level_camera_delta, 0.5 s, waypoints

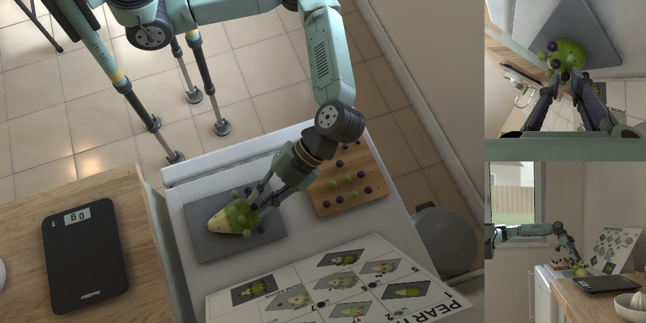R -9 753 166, -61 65 -45, 78 38 -50, 21. Base. Camera 1699, -6 94 32, 100 6 0

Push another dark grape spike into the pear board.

R507494505 B500500500
